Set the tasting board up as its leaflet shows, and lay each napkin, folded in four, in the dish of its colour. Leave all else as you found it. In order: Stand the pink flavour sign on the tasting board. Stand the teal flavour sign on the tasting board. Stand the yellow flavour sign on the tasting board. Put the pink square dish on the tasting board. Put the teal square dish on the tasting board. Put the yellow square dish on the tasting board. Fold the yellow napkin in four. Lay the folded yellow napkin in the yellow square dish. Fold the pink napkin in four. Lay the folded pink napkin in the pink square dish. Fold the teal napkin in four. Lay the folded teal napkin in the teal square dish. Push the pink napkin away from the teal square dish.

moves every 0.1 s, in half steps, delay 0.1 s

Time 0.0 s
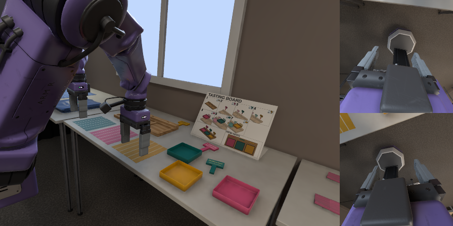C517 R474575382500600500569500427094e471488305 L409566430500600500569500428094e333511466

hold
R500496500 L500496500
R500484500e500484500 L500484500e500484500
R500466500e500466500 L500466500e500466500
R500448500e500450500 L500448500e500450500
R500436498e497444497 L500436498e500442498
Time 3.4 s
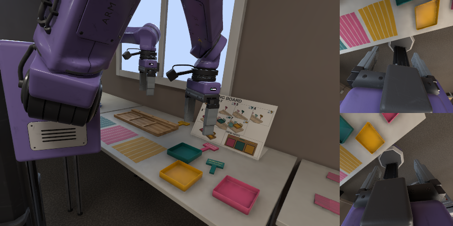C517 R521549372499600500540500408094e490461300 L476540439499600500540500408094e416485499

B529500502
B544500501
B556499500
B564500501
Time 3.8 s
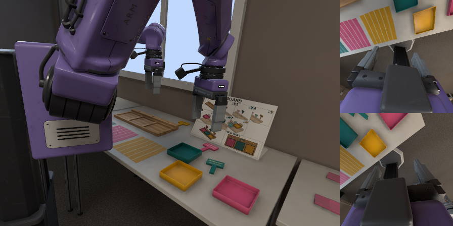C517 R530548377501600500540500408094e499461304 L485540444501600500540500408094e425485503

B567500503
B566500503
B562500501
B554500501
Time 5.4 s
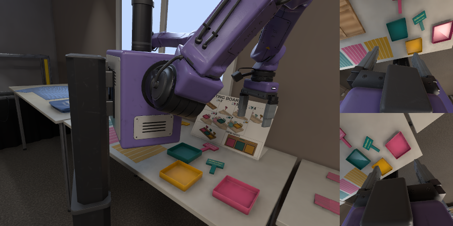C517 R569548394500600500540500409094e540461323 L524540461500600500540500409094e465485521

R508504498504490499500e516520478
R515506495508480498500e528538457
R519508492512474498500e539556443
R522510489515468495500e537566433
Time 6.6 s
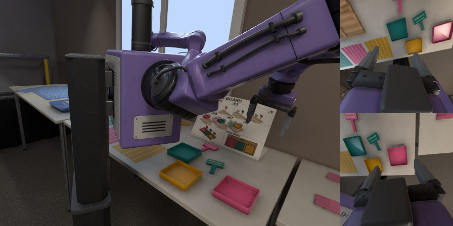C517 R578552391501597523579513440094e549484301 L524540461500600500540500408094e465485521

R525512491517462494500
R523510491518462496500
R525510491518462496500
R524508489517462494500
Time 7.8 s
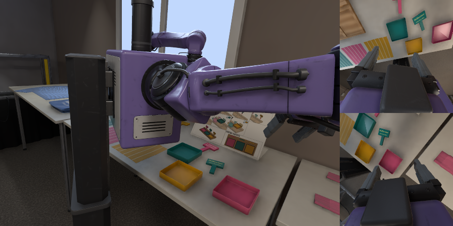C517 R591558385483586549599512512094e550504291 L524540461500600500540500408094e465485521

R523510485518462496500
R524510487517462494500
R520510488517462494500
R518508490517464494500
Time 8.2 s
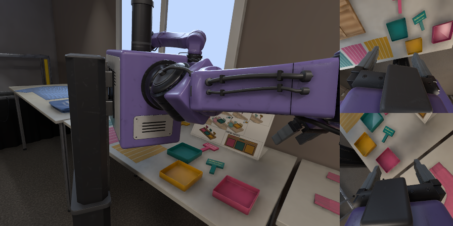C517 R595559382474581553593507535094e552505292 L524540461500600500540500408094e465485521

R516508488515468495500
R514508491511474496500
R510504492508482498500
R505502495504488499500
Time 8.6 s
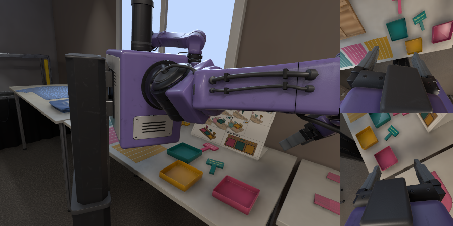C517 R598561380466577554585501552094e554506295 L524540461500600500540500408094e465485521

hold
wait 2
L500500500
L504500501500498498500
L515504503501496496500
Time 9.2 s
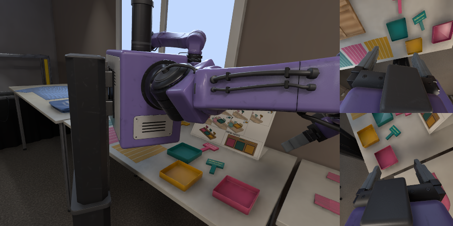C517 R598561380464577554583500555094e555505296 L524540461500600500540500408094e465485521

L529508504500492490500
L548512506501488484500
L568514510499482478500
L587518514500478469500
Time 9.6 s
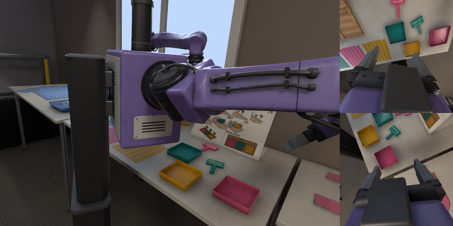C517 R598561380465577554583500555094e555505296 L527541462503600500543499410094e466485521

L604520517496474464500e520502498
L616520516495470458500e523502495
L628518516492470453500e527504494
L638518514487470448500e532510497
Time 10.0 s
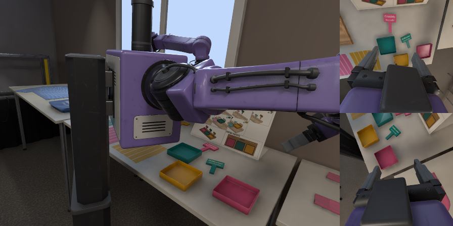C517 R598561380465577554583500555094e555505296 L542544464520598500553489416094e470486521

L644516512482472445500e534512497
L644514506476474444500e538514496
L640514497471480443500e540518496
L634514486466488444500e542522495
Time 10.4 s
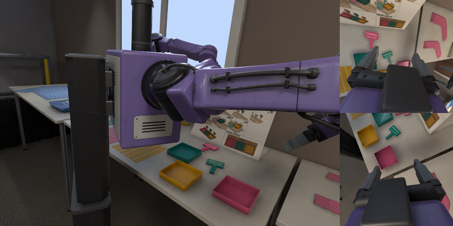C517 R598561380465577554583500555094e555505296 L569547466551586498561463430094e477487520

L619518473461496449500e543524493
L601526458454506457500e543526493
L578536443452516465500e545530492
L551548430448526476500e545532490
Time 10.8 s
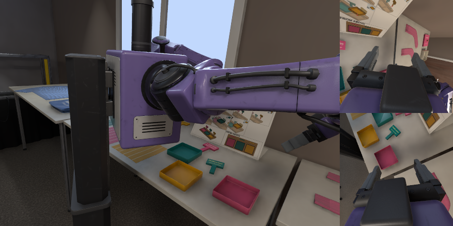C517 R598561380465577553583500555094e555506296 L590550462574566485549432445094e485491518

L522562420448536488500e545536490
L492572416451544502500
L468572417456550513500e539538492
L450564429464554522500e533536493
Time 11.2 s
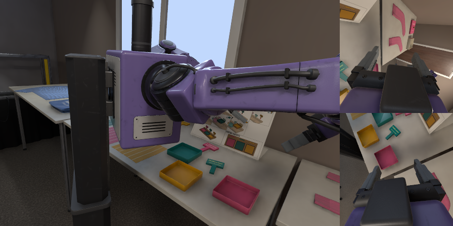C517 R598561380465577554583500555094e555506296 L596560449573550454534414461094e493496516

L440556447474556530500e527532492
L433556471486554538500e521530493
L428560497499550543500e517526494
L425568522512542548500e515522495
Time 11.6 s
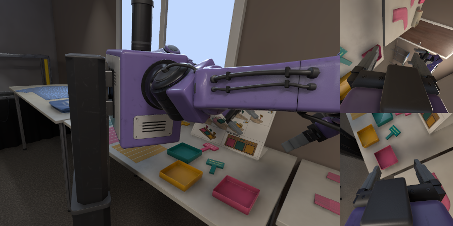C517 R598561380465577553583500555094e555506296 L587570438547549426535413465094e497502514

L426576546525536552500e513520495
L429580568536528554500e513520495
L435580587544522554500e513520495
L440576601550514551500e511518496
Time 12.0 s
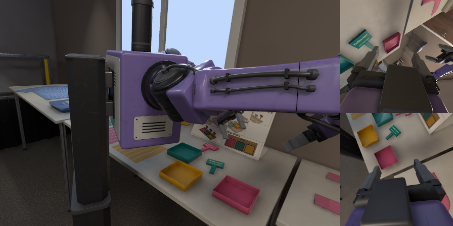C517 R598561380465577554583500555094e555506296 L576580443517563424547427450094e500506514

L447568607553508546500e511516496
L456558610553502540500e509514496
L465546606552498534500e509512496
L472536598549496528500e507510494
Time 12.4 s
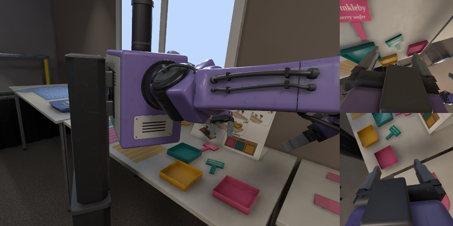C517 R598561380465577554583500555094e555505296 L566594462489584448560464428094e501509513

L477526585543496521500e505508497
L482518571536496517500e505506497
L487512554527496513500e503504497
L493508536e503504497
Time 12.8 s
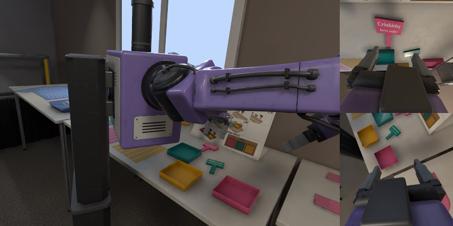C517 R598561380464577554583500555094e555505296 L562600477477593471564492424094e502510513

L496504517509500504500e502502498
hold
hold
hold
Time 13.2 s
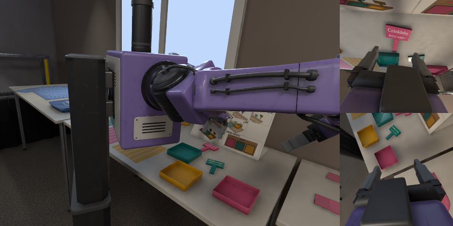C517 R598561380464577554583500555094e555506296 L561601482474594477565500424094e502511513

L500506502
L501514504
L501530506
L504544507
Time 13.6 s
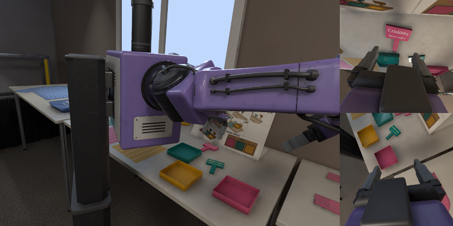C517 R598561380465577554583500555094e555506296 L561601482474594478565500424094e503511512

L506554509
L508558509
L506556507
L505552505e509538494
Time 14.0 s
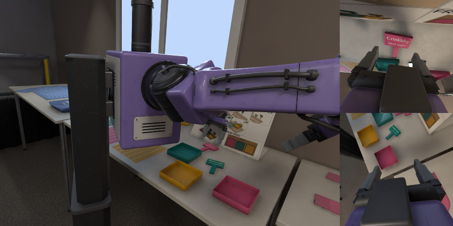C517 R598561380465577554583500555094e555506296 L562610483474594478565500424094e505516511

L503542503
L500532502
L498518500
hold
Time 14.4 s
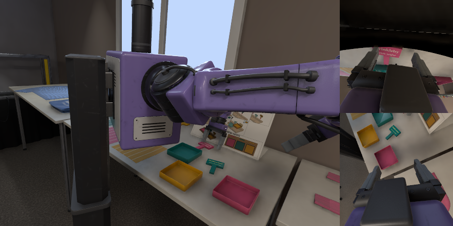C517 R598561380465577554583500555094e555506296 L562617484474594478565501424094e507521510

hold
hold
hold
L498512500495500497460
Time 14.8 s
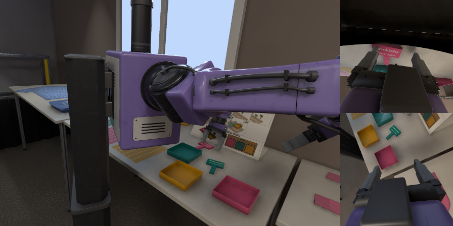C517 R598561380465577554583500555094e555506296 L562617484473594479565502424094e507521509

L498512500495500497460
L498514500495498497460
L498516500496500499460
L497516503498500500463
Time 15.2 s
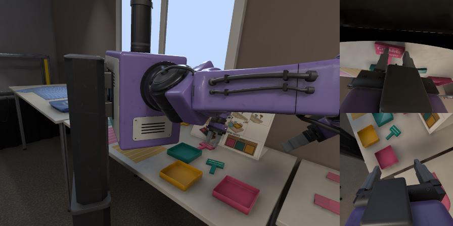C517 R598561380465577554583500555094e555506296 L563617484474594478565500424037e507521509

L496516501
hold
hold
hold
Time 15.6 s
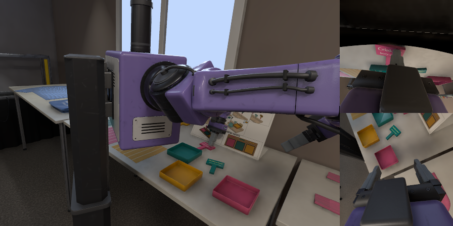C517 R598561380465577554583500555094e555506296 L563617484475594478565500424000e506521510

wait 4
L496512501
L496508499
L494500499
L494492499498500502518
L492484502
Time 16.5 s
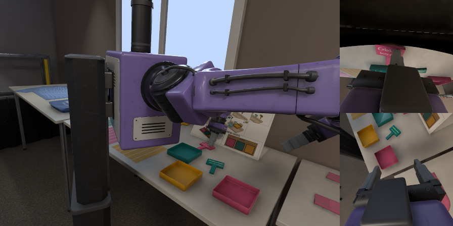C517 R598561380465577554583500555094e555506296 L562617484475594478565500424000e506521510

L493480504500500500537
L489484506500502500500
L485492505500502500534
L483498506500504500500
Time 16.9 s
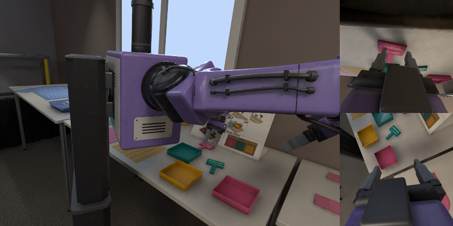C517 R598561380464577554583500555094e555506296 L561614484474594478565500424052e505519511

L483500506500502500513
L486500503500502500500
L490498502
L494498499500502500500
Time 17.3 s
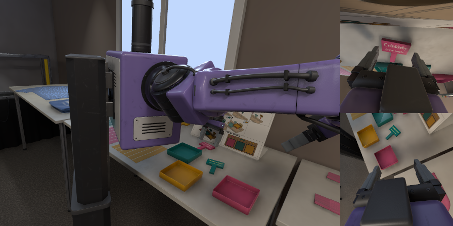C517 R598561380464577554583500555094e555506296 L559614485474594478564500423094e503518513

hold
hold
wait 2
L500502500
L500506500
